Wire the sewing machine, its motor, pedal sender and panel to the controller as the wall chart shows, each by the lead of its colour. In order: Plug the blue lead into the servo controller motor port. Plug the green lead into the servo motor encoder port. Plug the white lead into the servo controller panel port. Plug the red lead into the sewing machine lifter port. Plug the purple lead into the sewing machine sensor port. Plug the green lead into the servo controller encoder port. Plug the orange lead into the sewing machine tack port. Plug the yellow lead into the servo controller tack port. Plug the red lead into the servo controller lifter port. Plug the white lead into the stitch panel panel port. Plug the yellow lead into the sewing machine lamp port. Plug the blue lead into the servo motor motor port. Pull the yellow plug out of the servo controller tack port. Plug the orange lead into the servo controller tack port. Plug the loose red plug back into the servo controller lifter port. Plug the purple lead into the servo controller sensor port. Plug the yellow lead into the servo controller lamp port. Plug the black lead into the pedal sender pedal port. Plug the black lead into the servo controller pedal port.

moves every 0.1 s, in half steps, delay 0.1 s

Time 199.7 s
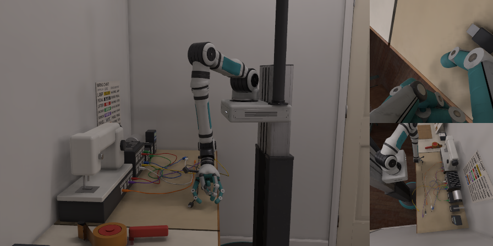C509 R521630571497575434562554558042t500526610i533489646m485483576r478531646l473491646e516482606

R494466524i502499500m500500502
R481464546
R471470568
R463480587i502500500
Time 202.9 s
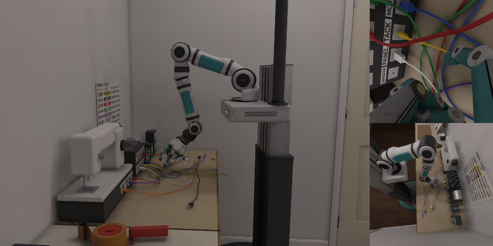C509 R468623694434574513547554430043t500527610i537489646m484483575r477531646l473491646e494477691

R483526543500522500500
R492528527500512500500
R499526513
R500514504
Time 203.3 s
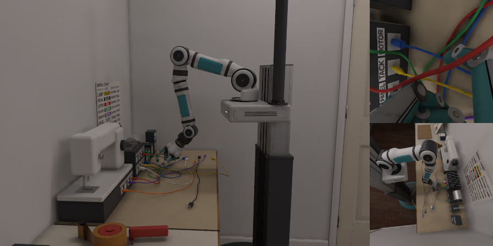C509 R465628702436574521538554425043t500527609i537489646m484483575r477531646l473491646e493481693

hold
hold
R503498499
R503498499500502500500
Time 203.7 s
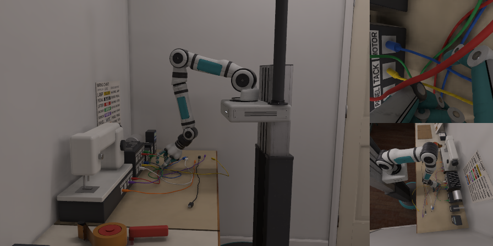C509 R465630702436574521538554425043t500527610i537489646m484483575r477531646l473491646e492483693

Rm500500502
R496500494m503500515
R489500482497498501500m503500515
R484500471495498502500m503501515
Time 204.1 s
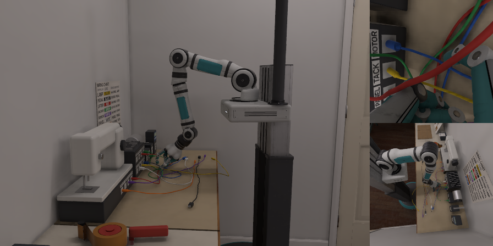C509 R463630700436574521538553424043t500526611i537489646m484482578r477531646l473491646e492483691

R483498468493500501500m503501515
R483500468493500501500
R481500469492498503500
R481500469492498503500
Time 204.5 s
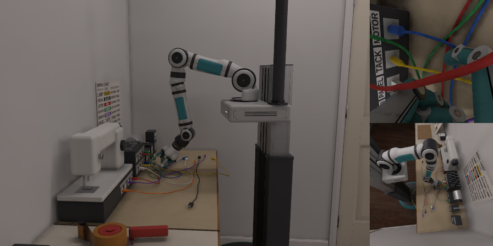C509 R459631694435574517537550422043t500526612i537489646m484481579r477531646l473491646e490483685

R483500470493500501500m504502514
R488504477495500502500
R495512487
R502518496
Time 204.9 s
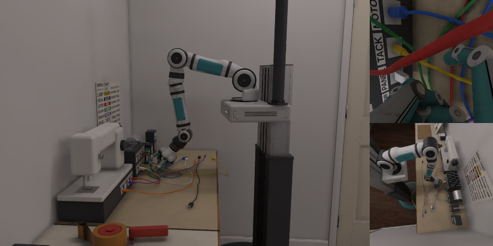C509 R456632689434574514537548420042t500525612i537489646m484481580r478529646l473491646e489484682

R504518502
R501512507
R500506515
R498500523
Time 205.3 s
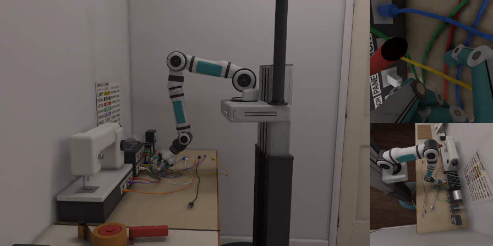C509 R456635690434574514537548420042t500525612i536489646m484481580r477529646l473491646e488487683

R499498526i501499501
R499498526i502499502
R497498525
R498488519
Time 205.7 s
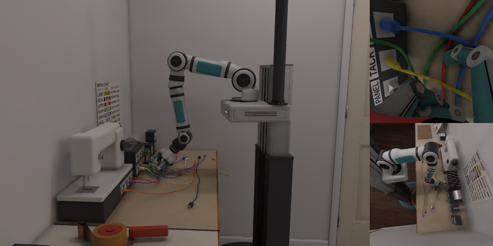C509 R456635695434574514537548420043t500525612i536488647m484481580r477531646l473491646e490487689

R502474505i503500500
R510470502503500499500i501500500
R520482509505500498500i500500499
R527494519507502499500i499500499
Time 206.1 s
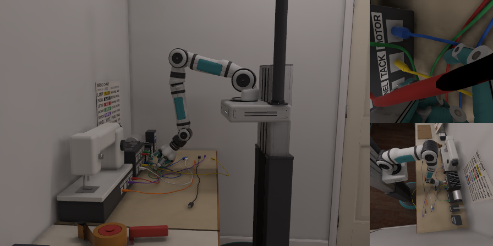C509 R457630697435574515538549421043t500525612i538488647m484481580r477531646l473491646e491482690

R530498522510502498500
R530498522510500498500
R530496522508500497500
R523498517507502499500
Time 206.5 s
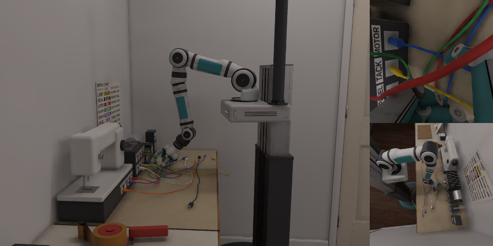C509 R464630702436574520538553424043t500525613i537488646m484481580r477531646l473491646e492482693

R511498509
hold
hold
hold
R492498479496498500500
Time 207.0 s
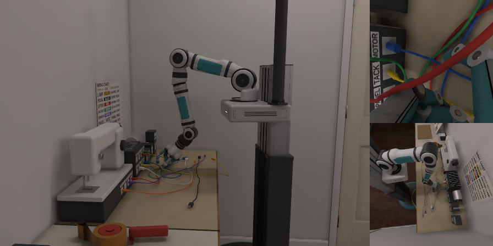C509 R465630703436574522537554425043t500525612i537488646m484481580r477531646l473491646e492483693

R480496461493498501500
R477496454495498502500
R481498463495500502500
R490498478
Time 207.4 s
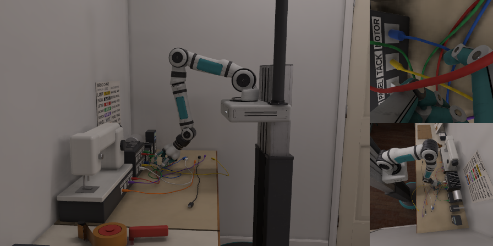C509 R461630695436574518538552423043t500525613i537488646m484481580r477531646l473491646e490482685

hold
hold
hold
R517500501503492499500m501500502
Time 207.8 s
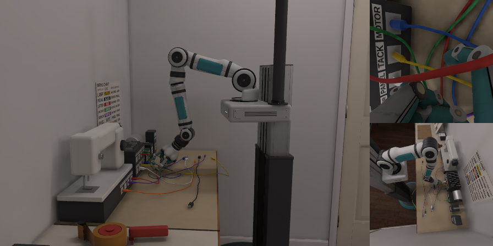C509 R460630693435574518537551423042t500525612i537488646m484481581r477531646l473491646e490482684

R531500499503486499500
R540500498503482499500m501500502
R540500498504482500500m500500502
R538502499504484500500m500500502
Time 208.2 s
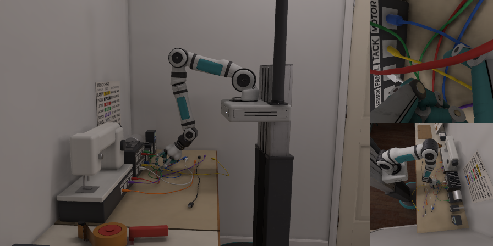C509 R466630693435575513546552428043t500525612i537488646m484481578r477531646l473491646e491483690

R532502501504486500500m500500502
R519500502
R509498500
R503498499
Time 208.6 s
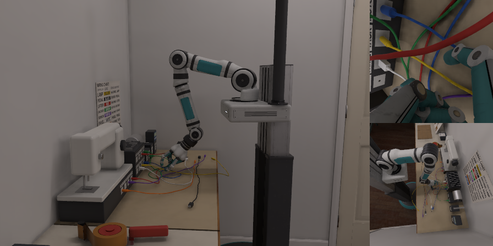C509 R471630693434574510551554433043t500526611i537488646m484481578r477531646l473491646e492484693

hold
R504498502500498500500
R513498501500494500500
R522496499500488500500
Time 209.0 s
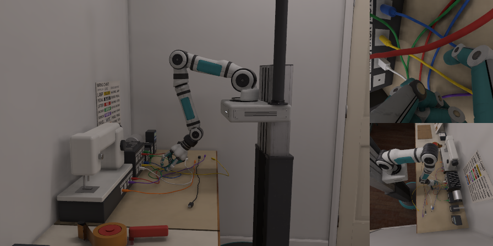C509 R471630693434574509551554433043t500526611i537488646m484481577r477531646l473491646e492484694

R532496497500482500500m500500502
R536498499500478500500
R536500499500478500500
R531498499499478502500
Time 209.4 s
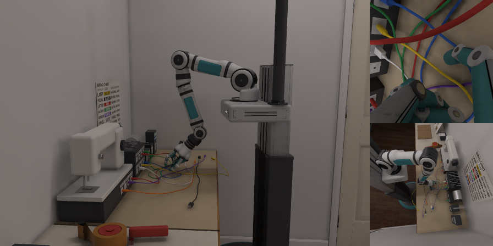C509 R477630692433575502559554440043t500526611i537488646m484481577r477531646l473491646e495485701

R528498497497482501500
R523498497498488499500
R514498498500494500500
R507498499
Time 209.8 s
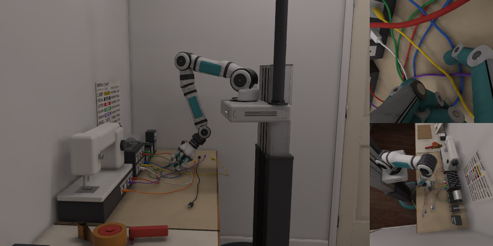C509 R483630691434574493566554448043t500526611i537488646m484481577r477531646l473491646e499486711

hold
Rm500500502
R500500500498498499500m504501514
R499500497495488498500
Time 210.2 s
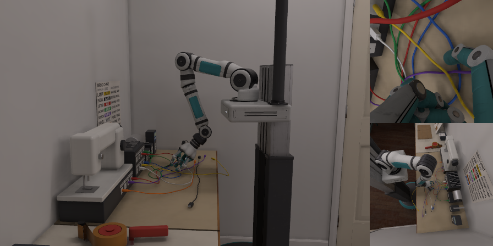C509 R483630691434574492566554448043t500526611i537488646m483481577r477531646l473491646e499486711

R500498496488480497500m504501514
R500498496484476497500m504502514
R499498497484474497500
R497498497485474495500
